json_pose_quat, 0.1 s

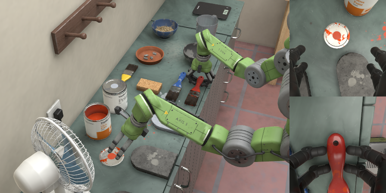R 455 -418 -1, 0 0 -100, -100 1 0, 30, tips 19 -25 131, 18 21 131, -18 18 131, -18 -20 131. L 589 165 132, 37 -8 -92, -22 -98 0, 121, tips 18 69 147, 18 -68 147, -18 -69 147, -18 69 147. Camera 197 976 1133, 28 -70 -66, -93 -36 0
{"right": {"position": [0.455, -0.418, -0.001], "rotation": [0.000, 0.704, -0.711, 0.000], "gripper": 0.030, "thumb": [0.019, -0.025, 0.131], "index": [0.018, 0.021, 0.131], "middle": [-0.018, 0.018, 0.131], "ring": [-0.018, -0.020, 0.131]}, "left": {"position": [0.589, 0.165, 0.132], "rotation": [0.022, 0.975, -0.106, 0.195], "gripper": 0.121, "thumb": [0.018, 0.069, 0.147], "index": [0.018, -0.068, 0.147], "middle": [-0.018, -0.069, 0.147], "ring": [-0.018, 0.069, 0.147]}}

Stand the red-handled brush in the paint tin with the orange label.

{"right": {"position": [0.456, -0.418, -0.002], "gripper": 0.011, "thumb": [0.019, -0.015, 0.127], "index": [0.018, 0.008, 0.124], "middle": [-0.018, 0.007, 0.125], "ring": [-0.018, -0.008, 0.125]}, "left": {"position": [0.585, 0.165, 0.134], "rotation": [0.022, 0.976, -0.106, 0.190], "thumb": [0.018, 0.068, 0.147], "index": [0.018, -0.069, 0.147], "middle": [-0.018, -0.068, 0.147]}}
